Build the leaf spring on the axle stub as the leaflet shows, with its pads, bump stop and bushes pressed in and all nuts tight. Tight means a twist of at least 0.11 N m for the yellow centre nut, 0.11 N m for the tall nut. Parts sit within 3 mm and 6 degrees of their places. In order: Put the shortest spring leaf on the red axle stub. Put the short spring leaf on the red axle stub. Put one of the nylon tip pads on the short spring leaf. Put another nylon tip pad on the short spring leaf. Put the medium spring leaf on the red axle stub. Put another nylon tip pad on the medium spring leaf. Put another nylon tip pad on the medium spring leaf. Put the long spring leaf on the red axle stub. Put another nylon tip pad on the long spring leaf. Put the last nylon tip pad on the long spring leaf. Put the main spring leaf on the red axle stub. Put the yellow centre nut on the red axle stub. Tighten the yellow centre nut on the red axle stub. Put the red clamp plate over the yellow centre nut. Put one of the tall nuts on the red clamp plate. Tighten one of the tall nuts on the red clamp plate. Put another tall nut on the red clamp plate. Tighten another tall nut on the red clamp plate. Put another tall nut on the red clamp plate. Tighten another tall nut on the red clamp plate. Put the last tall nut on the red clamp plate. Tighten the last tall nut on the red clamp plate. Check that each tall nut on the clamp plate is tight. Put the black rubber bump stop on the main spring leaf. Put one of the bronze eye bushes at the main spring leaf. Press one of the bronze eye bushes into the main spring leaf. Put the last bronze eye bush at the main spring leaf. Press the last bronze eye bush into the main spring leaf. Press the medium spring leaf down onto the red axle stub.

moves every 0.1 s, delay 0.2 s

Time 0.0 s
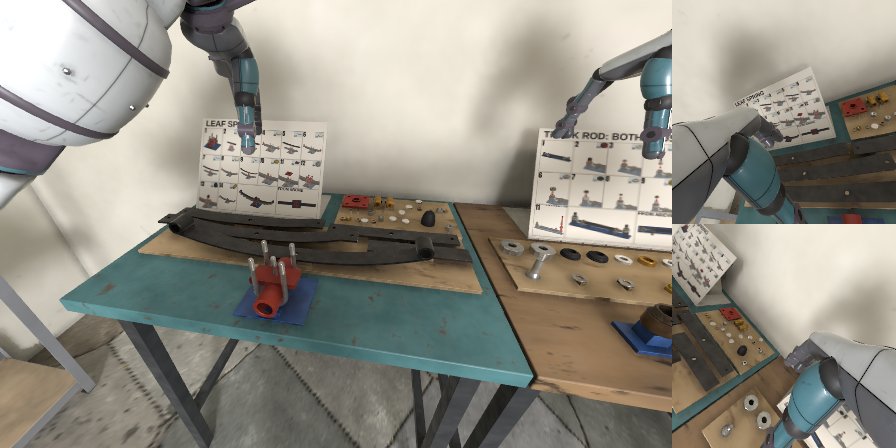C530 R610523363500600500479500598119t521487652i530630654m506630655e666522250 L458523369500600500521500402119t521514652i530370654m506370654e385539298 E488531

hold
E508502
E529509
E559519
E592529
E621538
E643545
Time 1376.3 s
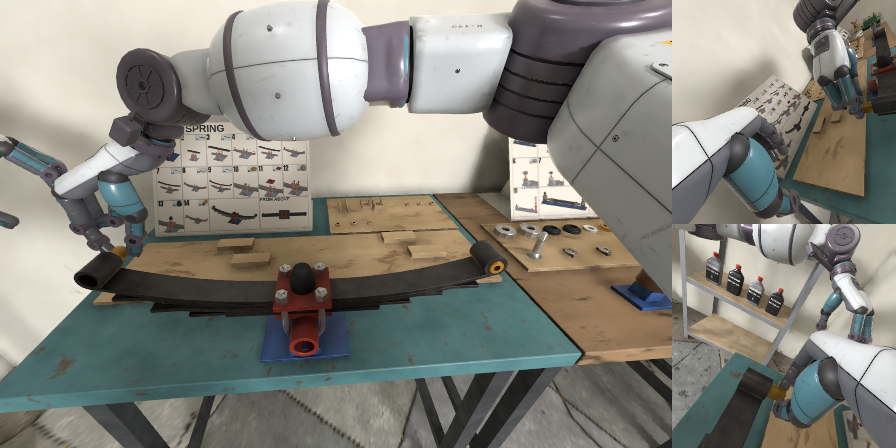C531 R410558333495599491400495498005t521539654i524576655m509555586e550498323 L364550351519597518431526432057t521481653i530403655m506404655e325530217 E496531

Rt500499500i500501500
Rt500499500i500501500
Rt500495500i499505500
Ri499506500m500500503
Rm500499504
Rt501499500i500502500m500499505
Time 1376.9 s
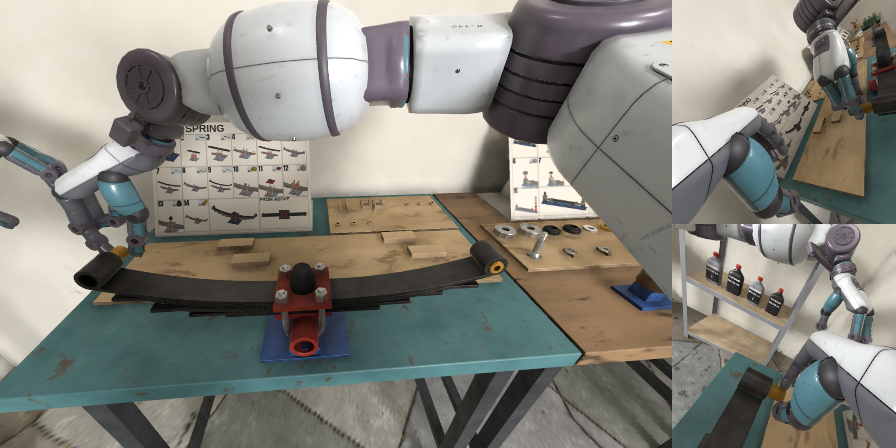C531 R410558333495599491400495498011t521535654i523580655m509555586e550498323 L364550351519597518431526432057t521481653i530403655m506404655e325530217 E496531

Rm499500503
Rm499500503
hold
Rm500500502
hold
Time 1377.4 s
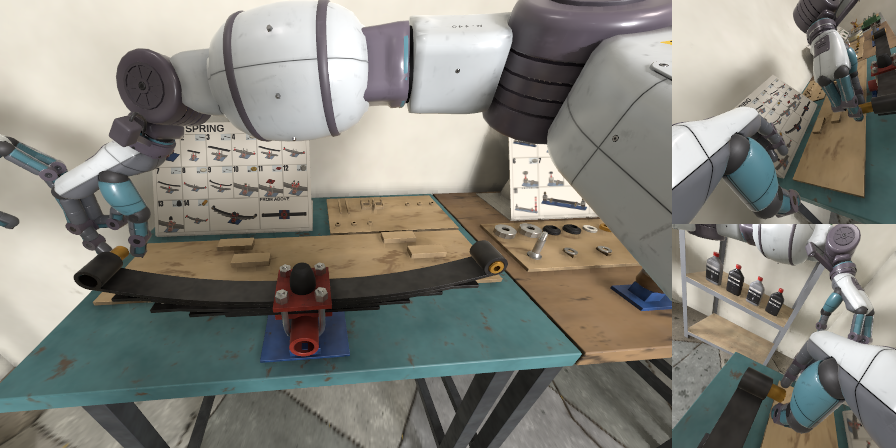C531 R410558333495599491400495498015t521533654i523583655m508554592e550498323 L364550351519597518431526432057t521481653i530403655m506404655e325530217 E496531

hold
R500500499
R500500497
R500499496
R500499496
R500500496
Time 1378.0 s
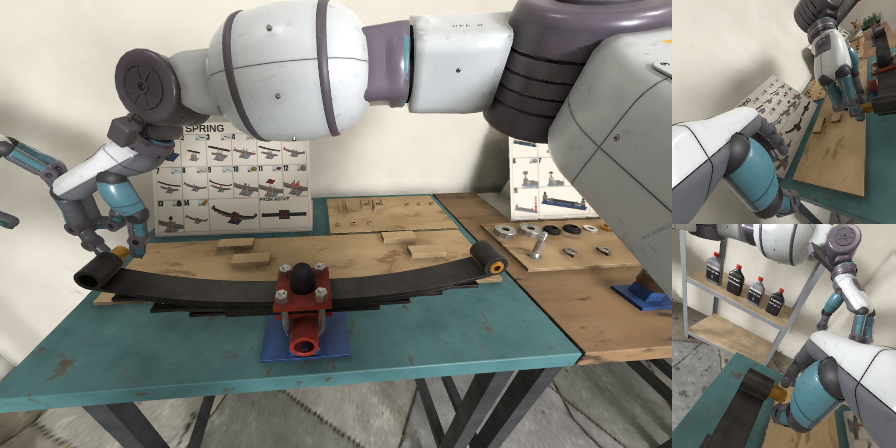C531 R410558332495599491400495498015t521533654i523583655m508554593e550497323 L364550351519597518431526432057t521481653i530403655m506404655e325529217 E496531

R500501495e501495498
R500501495
R500500495
hold
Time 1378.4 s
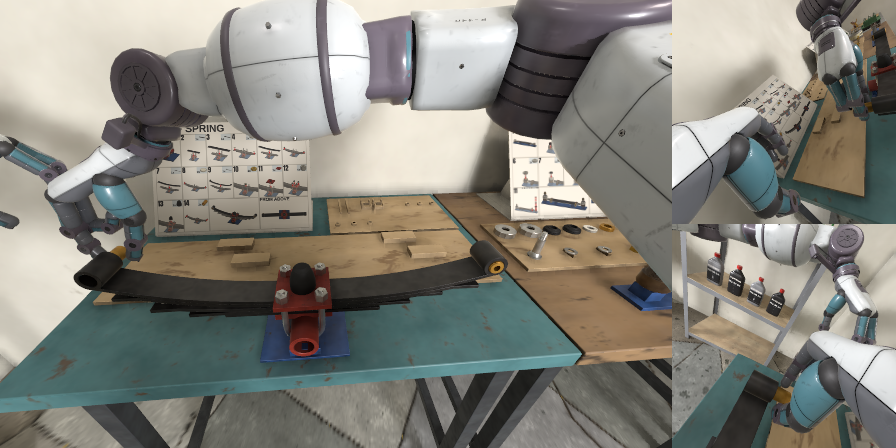C531 R410558330495599491400495498015t521533654i523583655m508554593e551496322 L364550351519597518431526432057t521481653i530403655m506404655e325530217 E496531

hold
hold
Rt500505500i500494500
Rt500506500i501493500
Rt500506500i501493500
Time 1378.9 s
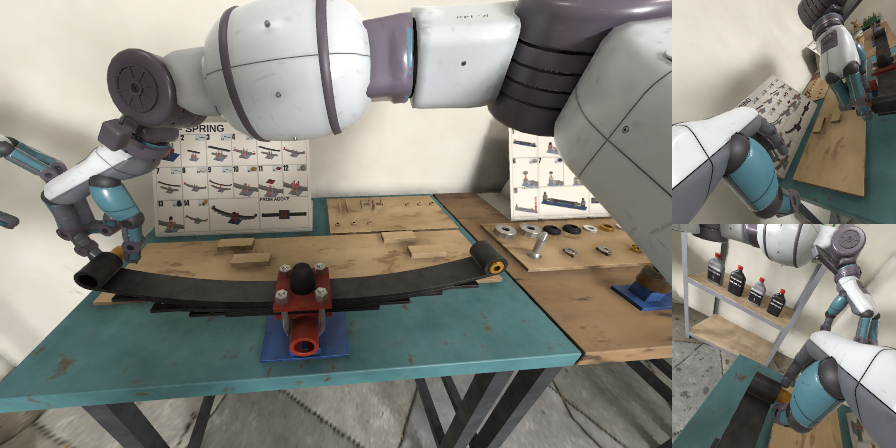C531 R410558329495599491400495498015t521533654i523583655m508554593e551495322 L364550351519597518431526432057t521481653i530403655m506404655e325530217 E496531

Rt500506500i501493500
Rt500502499i500497499
R500500500t501507498i501492498m500500499
Rt501513495i502487495m500499496
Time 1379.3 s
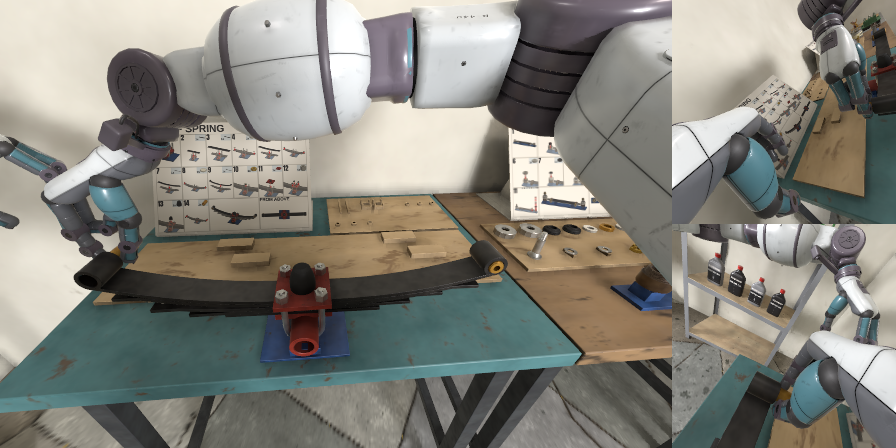C531 R410558329495599491400495498006t521538654i524576656m508554593e551496322 L364550351519597518431526432057t521481653i530403655m506404655e325530217 E496531

Rt502518494i503483494
Rm500500496
Rm500500496
Ri502483494
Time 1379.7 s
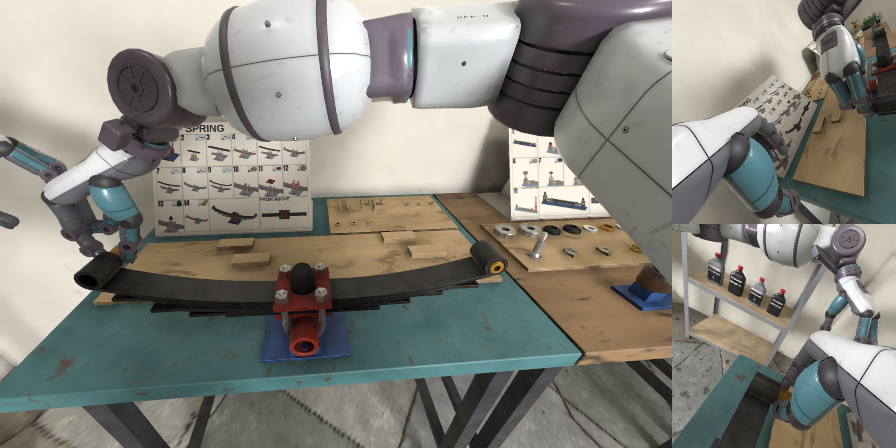C531 R411558329495599491400495498004t521539653i524575655m508553590e551496322 L364550351519597518431526432057t521481653i530403655m506404655e325530217 E496531

Rm500500496
Rm500500496
Ri502485495
R502507501m499500496
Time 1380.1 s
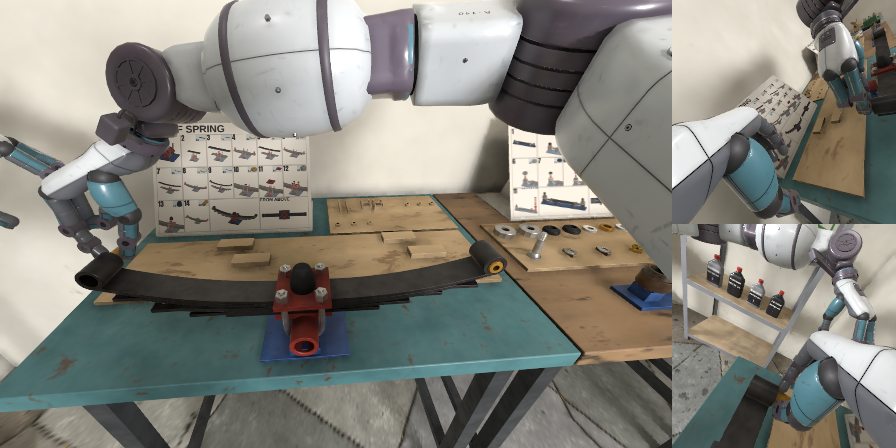C531 R410557329495599491400494498007t521537653i525573654m509555587e551495322 L364550351519596519431526432057t521481653i530403655m506404655e325530218 E496531

R502506503t500502500i499501500m499498507
R501506505t500506500i500497500
R500506507
R499503508t500504499i500496499m500500501
